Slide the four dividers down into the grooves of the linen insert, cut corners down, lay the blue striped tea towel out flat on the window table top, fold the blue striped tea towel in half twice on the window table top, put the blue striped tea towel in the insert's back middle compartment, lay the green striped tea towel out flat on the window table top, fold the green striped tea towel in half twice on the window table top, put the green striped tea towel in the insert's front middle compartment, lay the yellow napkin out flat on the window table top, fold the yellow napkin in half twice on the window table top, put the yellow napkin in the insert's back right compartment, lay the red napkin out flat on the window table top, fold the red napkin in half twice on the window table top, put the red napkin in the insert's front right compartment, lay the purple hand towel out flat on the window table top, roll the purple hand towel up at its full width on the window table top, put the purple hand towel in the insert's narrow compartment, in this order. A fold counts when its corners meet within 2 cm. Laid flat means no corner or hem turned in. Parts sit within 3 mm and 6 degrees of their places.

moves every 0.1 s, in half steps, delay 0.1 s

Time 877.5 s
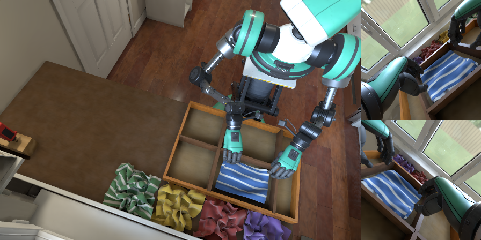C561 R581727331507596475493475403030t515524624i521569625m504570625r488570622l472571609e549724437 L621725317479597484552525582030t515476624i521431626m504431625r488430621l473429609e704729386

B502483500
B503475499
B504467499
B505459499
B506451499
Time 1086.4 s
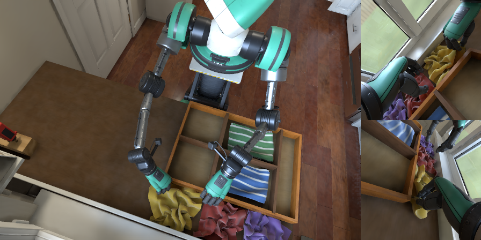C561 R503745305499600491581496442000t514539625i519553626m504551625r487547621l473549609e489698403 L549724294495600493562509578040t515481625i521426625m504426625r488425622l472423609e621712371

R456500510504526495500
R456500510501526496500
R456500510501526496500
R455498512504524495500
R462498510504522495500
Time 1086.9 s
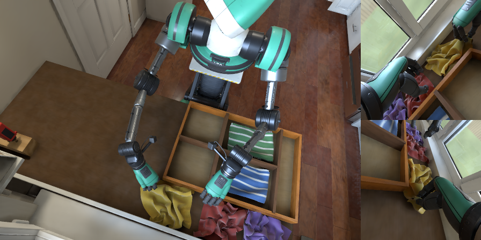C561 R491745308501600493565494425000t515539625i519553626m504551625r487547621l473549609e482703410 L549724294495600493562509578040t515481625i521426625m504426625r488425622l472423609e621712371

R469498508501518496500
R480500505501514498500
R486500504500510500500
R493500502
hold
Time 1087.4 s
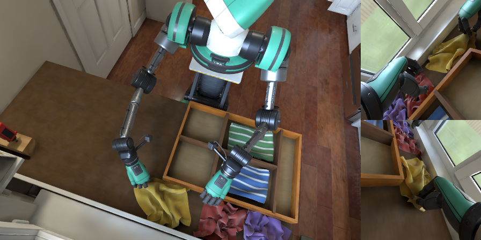C561 R484745310503600494553494416000t515539625i519553626m504551625r487547621l473549609e479704413 L549724294495600493562509578040t515481625i521426625m504426625r488425622l472423609e621712371

hold
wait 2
B500495500
B499485500
R498500501501500498500 B499474501
R493500504 L493498504 B499464501
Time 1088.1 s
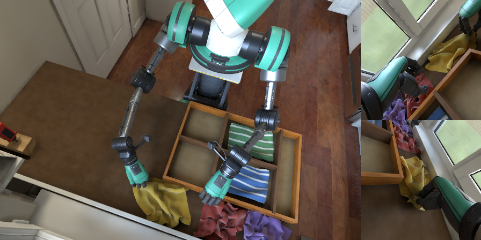C561 R482745310502600494553494415000t515539625i519553626m504551625r487547621l473549609e477704414 L548724294494600493562509578040t515481625i521426625m504426625r488425622l472423609e619712372

B498455500
B497447500
B498442501
B498438501
B497436501
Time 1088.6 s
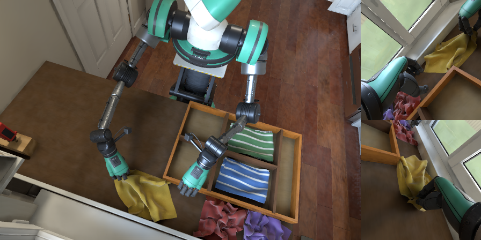C561 R460745319503600495553494415000t515539625i519553626m504551625r487547621l473549609e454704422 L525724303494600493562509578040t515481625i521426625m504426625r488425622l472423609e597712380

B497436501
B498439501
B498443501
B498450501
B498458500
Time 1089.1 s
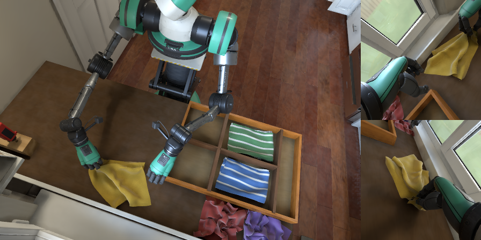C561 R430745330504600495553493416000t515539625i519553626m504551625r487547621l473549609e425704433 L495724314495600493561509578040t515481625i521426625m504426625r488425622l472423609e567712392

B498467500
B499477500
B500488500
hold
hold
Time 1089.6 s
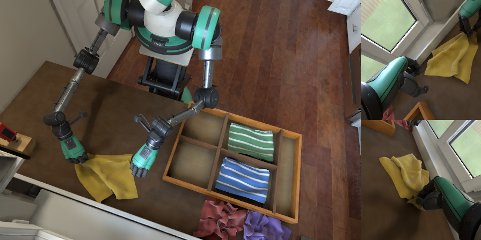C561 R415745335504600494553493416000t515539625i519553626m504551625r487547621l473549609e410704439 L481724320495600493561509578040t515481625i521426625m504426625r488425622l472423609e553712397

hold
hold
hold
hold
hold
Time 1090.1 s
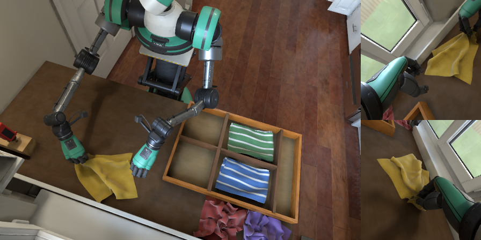C561 R416745335504600495553494416000t515539625i519553626m504551625r487547621l473549609e410704439 L481724319495600493561509578040t515481625i521426625m504426625r488425622l472423609e553712397

hold
L494504507t500498500m500501500r500501500
L488508513500498500500t500494500i500504500m500505500r500505500l500504500
L480514519502496499500
L475520522502494499500t500495500i500504500m500505500r500505500l500505500
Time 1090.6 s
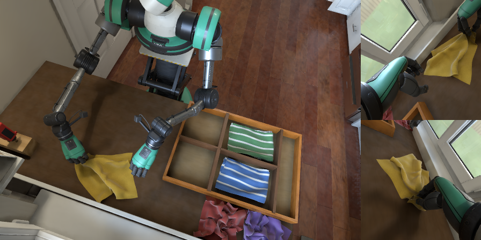C561 R416745335504600495553494416000t515539625i519553626m504551625r487547621l473549609e410704438 L480725321495600493561509579033t515477625i521428625m504429625r488428622l472425609e552713398

L470524527502494499500i500504500m500503500r500503500l501504500
L467528530503492497500t499500500i500499500m500499500r500502500
L464528531503492497500t500494499i500502500m500501500l500502500
L464528531503492497500t500499500e488504505
L464526531502494499500t500497499i500501500m500501500e496498499
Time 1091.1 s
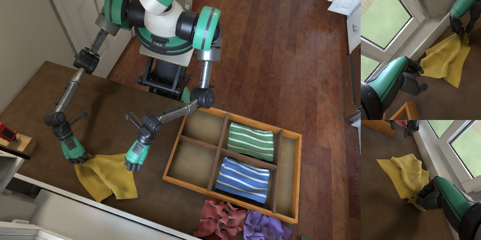C561 R416745335504600495553494416000t515539625i519553626m504551625r487547621l473549609e410704438 L471732328497600496556505583025t515471624i521431625m504432625r488432622l472430609e548716401

L465526529502492499500t500502500i500501500m500501500e500494494
L465528529504492499500e496492493
L467528530504492499500e494492492
L467530530502494499500e493494496
L471536529502496499500e489500503
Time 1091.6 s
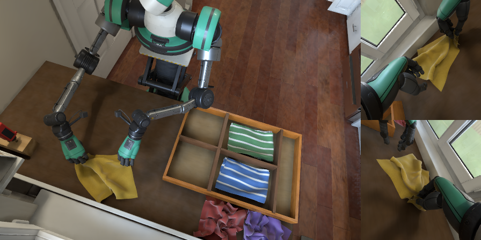C561 R416745335504600495553494416000t515539625i519553626m504551625r487547621l473549609e410704438 L463739335499600498550502586024t515473624i521433625m504433625r488432622l472431609e547714399

L478540521502496499500e489508509
L485544515
L493546510
L495538509
L498528508
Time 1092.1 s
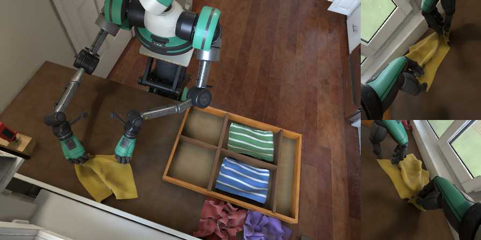C561 R416745335504600495553494416000t515539625i519553626m504551625r487547621l473549609e410704439 L458751340500600500548500588024t515473624i521433625m504433625r488432622l472431609e545717402

L499518504
L499508502
L500502500
hold
hold
hold
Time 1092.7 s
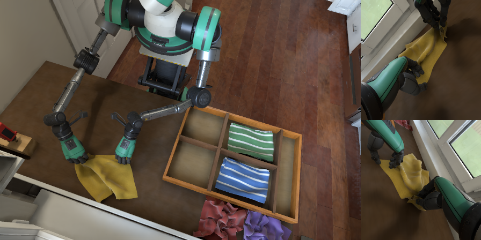C561 R416745335504600495553494416000t515539625i519553626m504551625r487547621l473549609e410704439 L458754341500600500548500588024t515473624i521433625m504433625r488432622l472431609e545718403

hold
L500498500
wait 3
L499502502
L499504502
L500506500
L500506500
L500506500
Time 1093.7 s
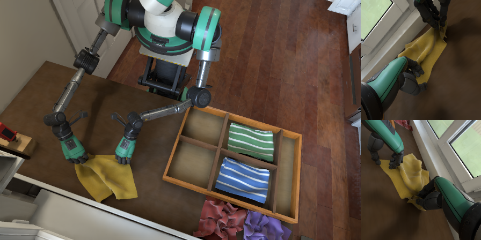C561 R416745335504600495553494416000t515539625i519553626m504551625r487547621l473549609e410704438 L458755341500600500548500588024t515473624i521433625m504433625r488432622l472431609e545718403

L500506500
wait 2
Li500500501m500499501
hold
L501508502
L501508502i500499500
L501508502498500499500i500498500
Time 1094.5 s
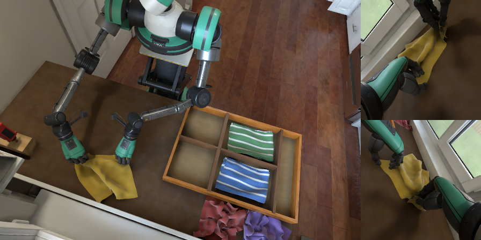C561 R416745335504600495553494416000t515539625i519553626m504551625r487547621l473549609e410704438 L457755341499600499548501588024t515473624i521434625m504434625r488432622l472431609e545718403

L501508502496500501500m500498500
L501508502495500503500
Lm500499500
Li500501500m500501500
Lt500501501
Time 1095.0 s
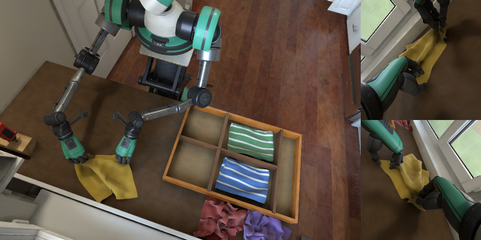C561 R416745335504600495553494416000t515539625i519553626m504551625r487547621l473549609e410704438 L457755341498600496548505588025t515473624i521433625m504432625r488432622l472431609e546719404

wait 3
Lt500497500i500503500m500503500r500503500l500503500
L502508501t500495500i500505500m500505500r500505500l500506500
Li500505500m500505500r500505500
Lt500494500i500505500m500505500r500505500l501506500
Lt500493500i500505500m500505500r500505500l500506500
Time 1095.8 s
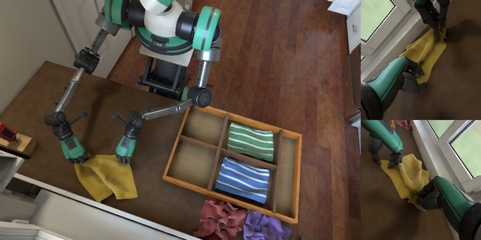C561 R416745335504600495553494416000t515539625i519553626m504551625r487547621l473549609e410704438 L457755341498600496548504588019t515472625i521438625m504438625r488437622l472436609e546719404

L501506498t500492499i500506500m500505500r500505500l500506500
Lt500491499i500506500m500505500r500505500l500506500
Lt500491499i500506500m500506500r500505500l500506500
Li500506500m500506500r500505500l500506500
L502506501t500493500i500506499m500506500r500505500l501506500
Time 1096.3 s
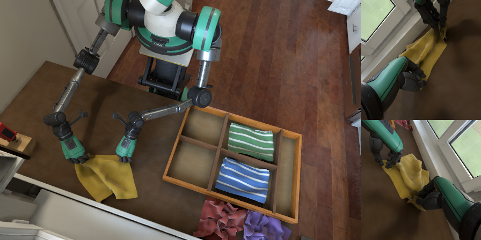C561 R416745335504600495553494416000t515539625i519553626m504551625r487547621l473549609e410704438 L457755341498600496548504588003t515464625i521446626m504446626r488445622l472445610e546719403

Lt500493499i500506498m500506499r500505500
Lt500492499r500505500
L500508500t500493499i500502500m500501500
Lt501491497i499504499m500501499
Lt502487495i499508497m500503498
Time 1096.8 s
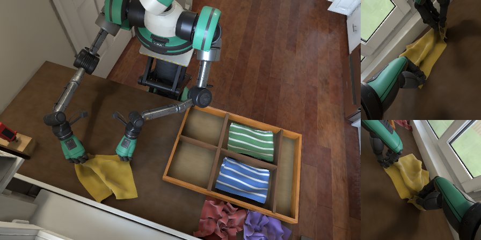C561 R416745335504600495553494416000t515539625i519553626m504551625r487547621l473549609e410704439 L457755341498600496548504588000t514460626i522450626m504452626r488452622l473451610e546719404

Lt502486495i499508497m500504498
L501506498
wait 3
L502506501
hold
hold
Lm501503499
hold
Lt502485494i498509496m501503498
Lt503475490i497514494m501506497
Lt505468484i497518491m501508495
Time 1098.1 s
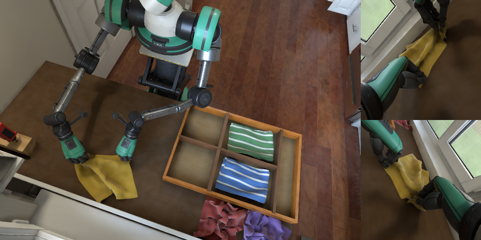C561 R416745335504600495553494416000t515539625i519553626m504551625r487547621l473549609e410704438 L457755341498600496548504588000t514457625i522450625m504453625r488453622l473451610e546719404

Li497519491
hold
Li497519491
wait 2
Rt504530486i500483493m501494497r500502501l499502500
Rt502513494i501496497m500503499r500508501l498508501
Rt501492499i503510500m500511500r500517501l498518501
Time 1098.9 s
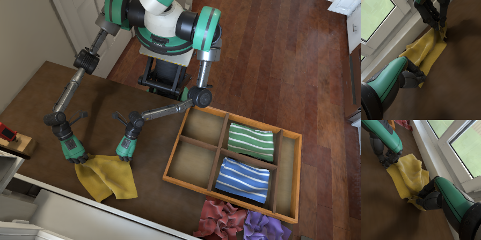C561 R416745335504600495553494416000t514539625i518553626m504552625r487547622l473550609e410704438 L458755341498600496548505588000t514454624i521449626m506454625r488453622l473451610e546719404

Rt501485499i503515499m500515500r500518500l500519500
Rt500482500i501516499m500514500r501513500l501512499
Rt500490500i500508499m500508500r501507499l501506499
Ri500502500
Rt500500501
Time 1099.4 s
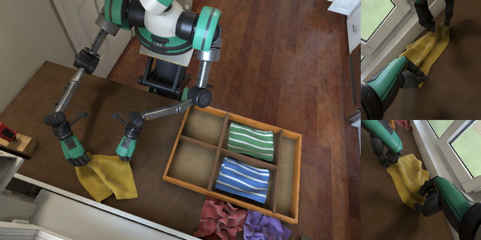C561 R416745335504600495553494416030t515524624i521570625m504569625r488568622l472570609e410704439 L458755341498600496548505588000t514454624i521449626m506454625r488453622l473451610e546719404

R498498499 L503504503
R496496499 L507504506501500498500
R494494498500502500500 L514504510
R492492500500504500500 L519504514502500499500
R491488504499508502500 L524506517
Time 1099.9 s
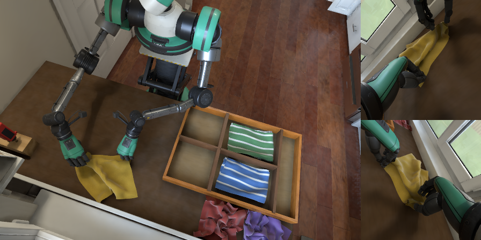C561 R415744335504600495553494415030t515524625i521569625m504570625r488570621l472572609e410704438 L459755343498600496548504588000t514453624i522449626m506454625r488453622l473451610e547719404

R493484509499510502500 L527506522503500497500
R494486513500512500500 L528508525
R494488513500512500500 L530508525
R497490512500512500500 L530508525
R497486510500510500500 L531508523
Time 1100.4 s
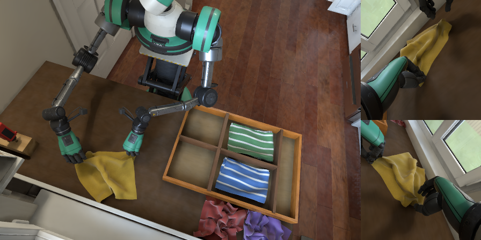C561 R413741337502600494544494411030t515524625i521569625m504570625r488570621l472572609e408706442 L466755348499600497548503588000t514453624i522449626m506454625r488453622l473451610e554722406

R497488512500510500500 L533508522
R497486512498512499500 L533508522
R498486514498514499500 L533508524
R498488514500514500500 L531508523
R499488512501512498500 L531508523
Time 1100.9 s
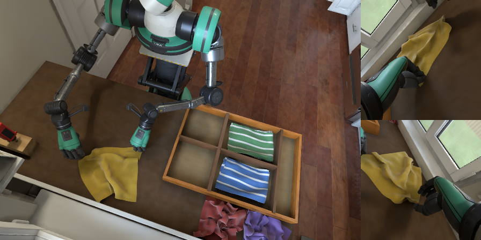C561 R413737341502600493533493406030t515524625i521569625m504570625r488570621l472572609e405709447 L474755354499600497548503588000t514453624i522449626m506454625r488453622l473451610e564724410

R497488512501512498500 L531506523
R496486513500514500500 L531506523
R496488515500514500500 L531506523
R498488516500512500500 L531506523
R496486515500512500500 L531506523
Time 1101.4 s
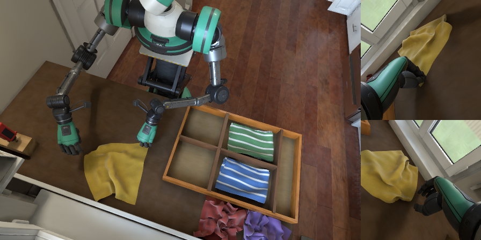C561 R412734344502600492523492403030t515524625i521569625m504570625r488570621l472572609e403710451 L480755359499600497548503588000t514453624i522449626m506454625r488453622l473451610e570725413

R496484513498514499500 L529506523e532496511
R496486513498514499500 L529506523e532494511
R498486514500512500500 L529506523e532494513
R498488514500512500500 L530506525e531496515
R496490513500512500500 L529506523e529496515
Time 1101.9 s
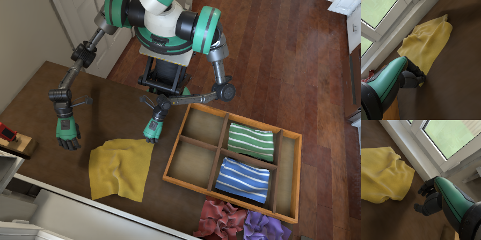C561 R411730348501600491511491401030t515524625i521569625m504570625r488570621l472572609e402711455 L487755364499600497548503588000t514453624i522449626m506454625r488453622l473451610e578724416

R497490512500510500500 L524506519e526496511
R498490508500508500500 L518506516
R498494506500506500500 L515506513
L510506507
R499498502500502500500
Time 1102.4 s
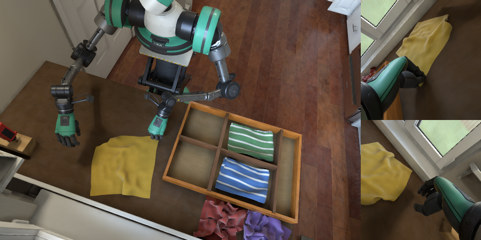C561 R410728350500600491503491400030t515524625i521569625m504570625r488570621l472572609e401712457 L492755368499600497548503588000t514453624i522449626m506454625r488453622l473451610e584723419

R500500500
hold
hold
R507506496500496500500t500507499i500496500m500495500r500495500l500494500
R514512494500492500500t500512499i500490500m500489500r500489500l500488500
R524520490500488500500t500511500i500489500m500489500r500490500l500492500
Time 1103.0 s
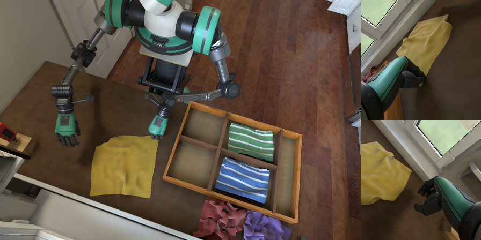C561 R410729350500600491504491401028t515526625i521568625m504569625r488568621l472570609e401712457 L492755368499600497548503588000t514453624i522449626m506454625r488453622l473451610e584723419

R530524488500486500500t500506498i500498499m500499499r500496500
R537530486500482500500t500499500i500499500m500499500r500499500l501498500
R540532484500480500500t500501500i500499500r500499500
R542534483500478500500t501512497i500492498m500495499l500498500
R544536483500478500500t500499501i500499500m500498500
